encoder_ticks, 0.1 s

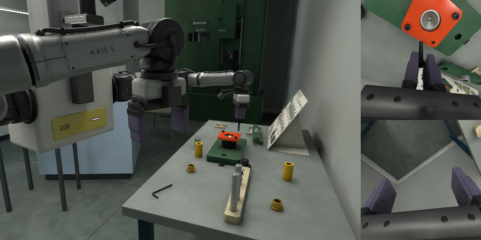R joints 107 33 -87 99 106 -100 85, 504 -125 1138, 0 0 -100, 30 96 0, 94. L joints 87 84 -81 90 90 -96 39, 434 601 1010, 0 -1 -100, -55 84 0, 12. Torso joints 292. Base. Camera 791 -517 1288, -50 82 -26, 85 52 1
3263,2421,1062,3177,3254,913,3021,94,3038,3005,1123,3071,3073,957,2494,12,292,0,0,2048

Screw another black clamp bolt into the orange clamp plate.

3263,2421,1062,3176,3254,912,3020,94,3019,3025,1119,3046,3063,981,2516,0,292,0,0,2048
